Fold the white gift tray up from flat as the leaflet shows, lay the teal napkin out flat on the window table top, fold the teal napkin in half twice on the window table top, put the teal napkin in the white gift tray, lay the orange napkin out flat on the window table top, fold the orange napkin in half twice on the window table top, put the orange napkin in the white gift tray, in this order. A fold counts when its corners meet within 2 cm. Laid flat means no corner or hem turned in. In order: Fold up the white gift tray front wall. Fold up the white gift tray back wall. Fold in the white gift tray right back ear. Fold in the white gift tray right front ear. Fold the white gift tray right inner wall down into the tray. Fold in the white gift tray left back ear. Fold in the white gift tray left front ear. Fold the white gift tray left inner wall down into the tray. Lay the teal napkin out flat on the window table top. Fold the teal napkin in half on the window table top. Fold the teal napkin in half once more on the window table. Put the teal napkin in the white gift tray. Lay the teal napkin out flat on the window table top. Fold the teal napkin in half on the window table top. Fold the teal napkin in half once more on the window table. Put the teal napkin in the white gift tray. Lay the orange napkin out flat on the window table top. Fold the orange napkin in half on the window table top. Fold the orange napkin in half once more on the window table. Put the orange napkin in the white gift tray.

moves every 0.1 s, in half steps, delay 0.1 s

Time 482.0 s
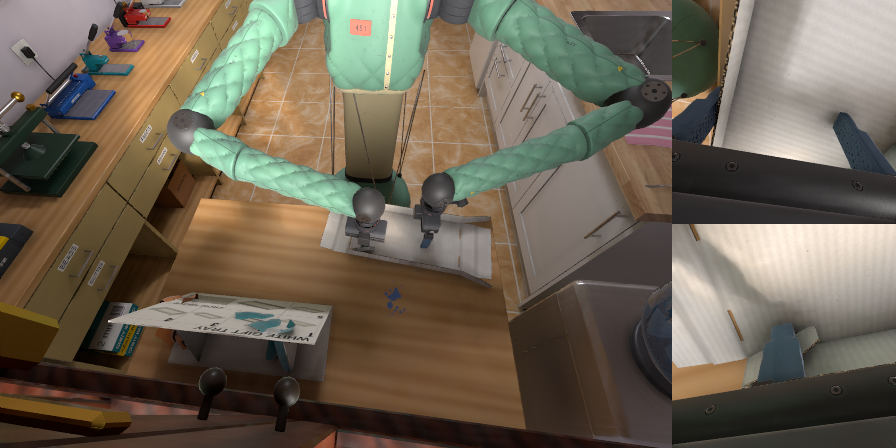C557 R510709365501600500597500476000e396630416 L556711380500600504489504401109e672623413

R499498482
R498498488
R496500494
hold
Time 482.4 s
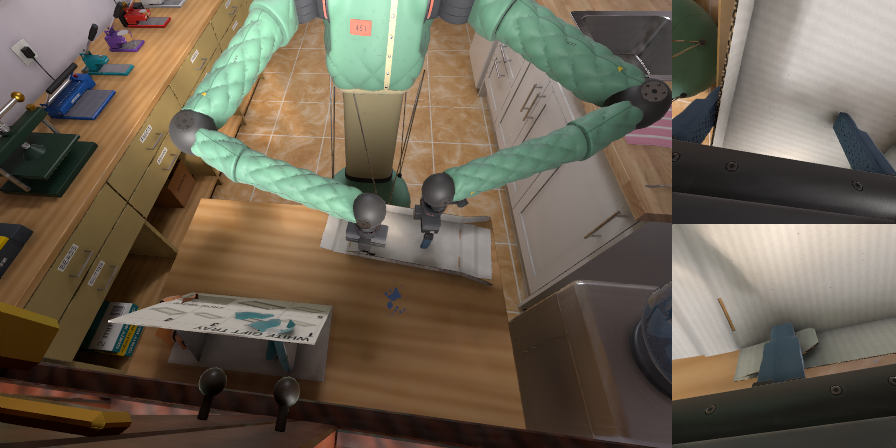C557 R510708362501600500597500476000e398630415 L556711380500600504489504401110e672623413

hold
hold
R495490517
R489478537
R481462553
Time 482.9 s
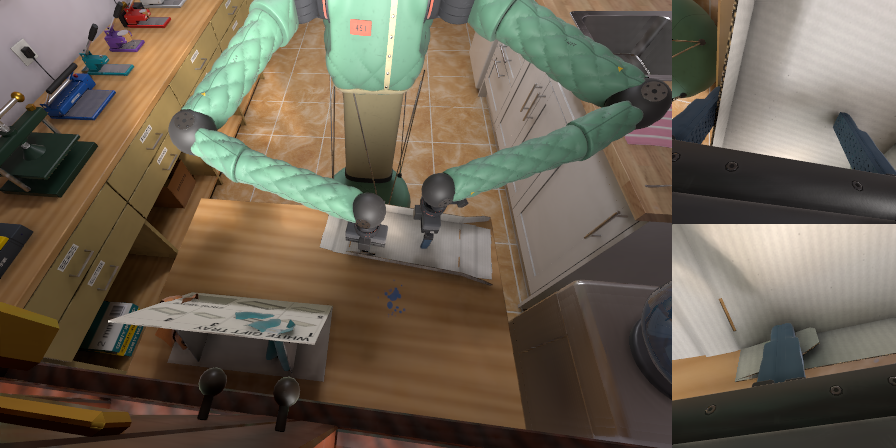C557 R510708363501600500597500476000e397630415 L556711380500600504489504401109e672623413

R473452562
R470454570
R471466577
R475482583e463492526
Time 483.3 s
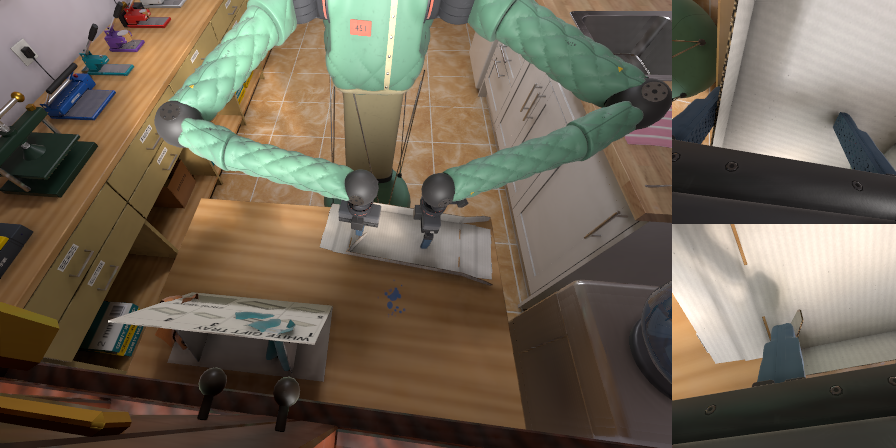C557 R505699375501600500597499476000e388626420 L556711380500600504489504401109e672623413

R477494588
R479498589
R480500587
R481498585
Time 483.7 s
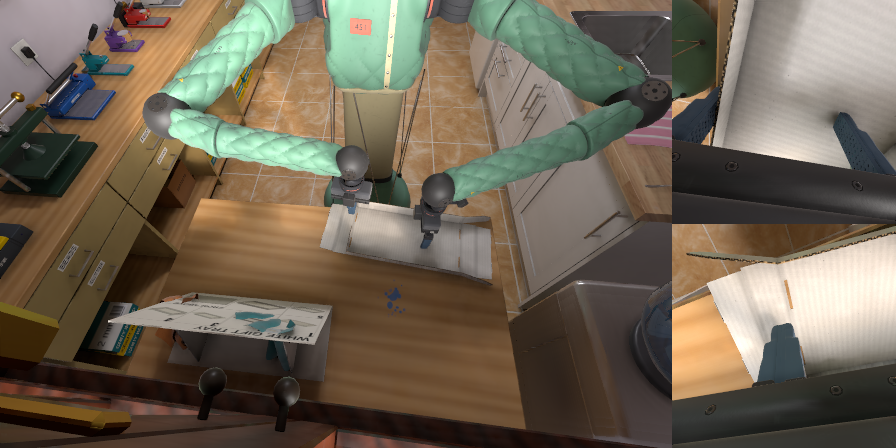C557 R500697393501600500597499476000e380625426 L556711380500600504489504401110e672623413

R483500584
R496506578
R510512571e502514501
R515514560
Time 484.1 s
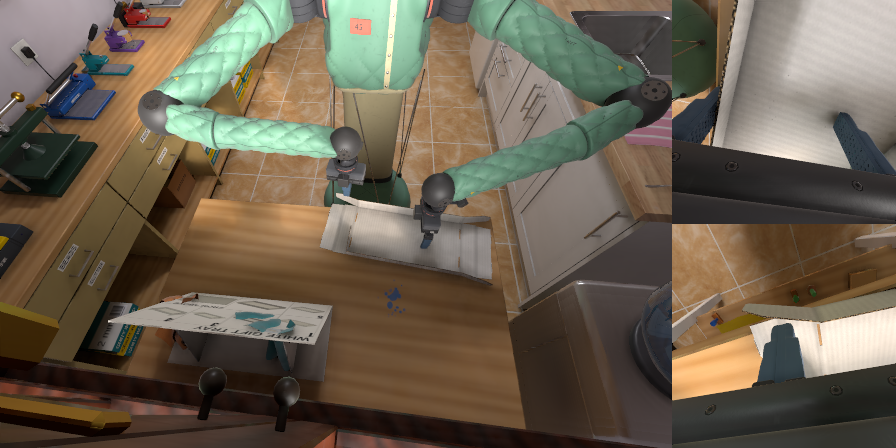C557 R497698411501600500597499476000e374627432 L556711380500600504489504401110e672623413

R512510544
R507504525
hold
hold
